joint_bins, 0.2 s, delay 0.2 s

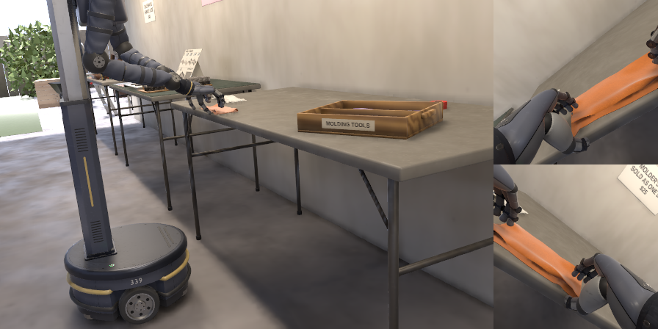R joints -20 -3 -12 92 -32 -13 28, 437 -97 826, 42 7 -91, 90 8 42, 40, tips 15 19 125, 21 74 125, 4 74 126, -13 75 122, -27 77 109. L joints 14 30 -72 95 -36 -61 96, 434 105 827, 31 -1 -95, -95 -7 -31, 62, tips 15 -8 124, 21 -85 125, 4 -85 125, -13 -86 122, -27 -88 109. Torso joints 881. Base. Camera -130 -2043 1086, 32 91 -25, 93 -35 -8

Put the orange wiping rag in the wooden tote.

129 128 129 124 121 131 135 110 128 128 128 128 128 128 128 128 128 128 128 128 128 128 128 128 126 128 124 126 130 131 165 128 128 128 128 128 128 128 128 128 128 128 128 128 128 128 128 128 128 128
